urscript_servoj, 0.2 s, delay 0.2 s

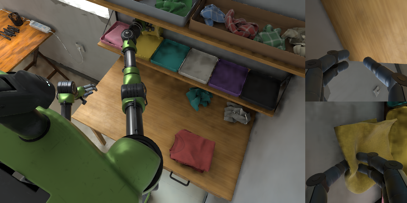R joints -34 62 37 -96 -34 -89, 887 164 1246, 87 -1 -50, -50 1 -87, 6, tips 0 -15 146, 12 8 144, -12 8 144. L joints 29 -16 131 -1 -97 -58, 440 338 971, 74 -20 -64, -49 49 -72, 25, tips 0 21 145, 12 -20 146, -12 -20 146. Torso joints 687. Base. Camera 3 -305 2017, 45 22 -86, 46 -89 1
servoj([-0.5904, 1.0789, 0.6378, -1.6760, -0.5966, -1.5556]) # right
rq_move(243) # right
set_thumb([0.000, -0.015, 0.146]) # right
set_index([0.012, 0.008, 0.144]) # right
set_middle([-0.012, 0.008, 0.144]) # right
servoj([0.5038, -0.2813, 2.2819, -0.0217, -1.6956, -1.0201]) # left
rq_move(205) # left
set_thumb([0.000, 0.021, 0.145]) # left
set_index([0.012, -0.020, 0.146]) # left
set_middle([-0.012, -0.020, 0.146]) # left
set_torso([0.687])
set_base([0.000, 0.000, 0.0000])

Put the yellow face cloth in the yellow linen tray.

servoj([-0.6051, 1.0063, 0.7738, -1.4996, -0.6156, -1.7363]) # right
rq_move(255) # right
set_thumb([0.000, 0.006, 0.136]) # right
set_index([0.012, -0.002, 0.140]) # right
set_middle([-0.012, -0.004, 0.140]) # right
set_thumb([0.000, 0.022, 0.145]) # left
set_base([0.000, 0.000, -0.0001])
